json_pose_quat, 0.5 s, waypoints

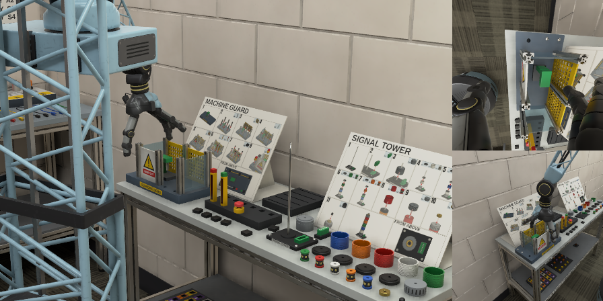R 747 308 167, 13 -6 -99, 92 -36 15, 149, tips 0 -88 177, 30 124 158, 0 85 179, -30 124 157. Camera -1179 -1018 802, 85 45 -28, 47 -88 0
{"arm": {"position": [0.747, 0.308, 0.167], "rotation": [0.064, 0.824, 0.561, 0.038], "gripper": 0.149, "thumb": [0.000, -0.088, 0.177], "index": [0.030, 0.124, 0.158], "middle": [0.000, 0.085, 0.179], "ring": [-0.030, 0.124, 0.157]}}

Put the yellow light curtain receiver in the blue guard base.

{"arm": {"position": [0.738, 0.273, 0.176], "rotation": [0.059, 0.863, 0.500, 0.042], "gripper": 0.115, "thumb": [0.000, -0.072, 0.176], "index": [0.030, 0.124, 0.157], "middle": [0.000, 0.065, 0.178], "ring": [-0.030, 0.125, 0.157]}}
